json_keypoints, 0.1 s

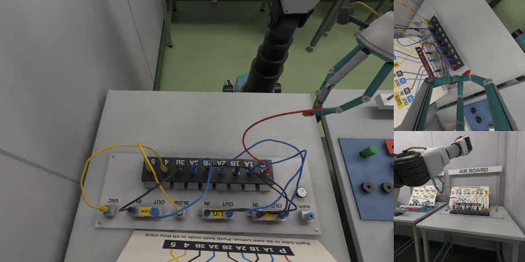R 519 -104 239, 27 -33 -91, -32 86 -40, 0, tips 0 -3 200, 3 4 200, -4 6 200. Base. Camera 762 -381 654, -43 0 -90, 3 100 -1
{"arm": {"points": [487.4, -64.3, 348.2, 522.6, -112.2, 243.5, 516.2, -95.0, 235.4], "thumb": [0.0, -3.3, 200.1], "index": [3.4, 4.4, 200.3], "middle": [-4.3, 5.6, 200.3]}, "base": [0.0, 0.0, 0.000]}

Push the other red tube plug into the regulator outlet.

{"arm": {"points": [520.3, -34.5, 343.4, 563.8, -86.7, 243.6, 558.0, -63.5, 232.5], "thumb": [0.0, 8.3, 195.7], "index": [-8.7, -5.5, 194.3], "middle": [8.8, -4.7, 194.1]}, "base": [-0.1, 0.1, 0.000]}
